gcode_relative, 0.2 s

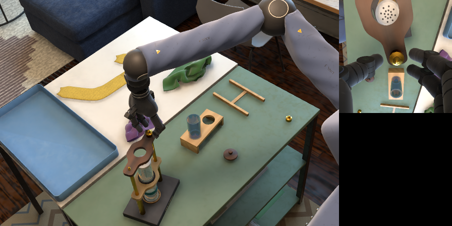R 762 191 345, 0 0 -100, 97 25 0, 41, tips 0 -32 177, 15 31 178, -15 31 178. Camera -234 614 1576, 60 -31 -73, -56 -82 -11

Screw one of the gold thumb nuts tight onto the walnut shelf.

G91 G1 X0.0 Y0.0 Z7.7 A-0.1 B0.0 C5.1 S41.1
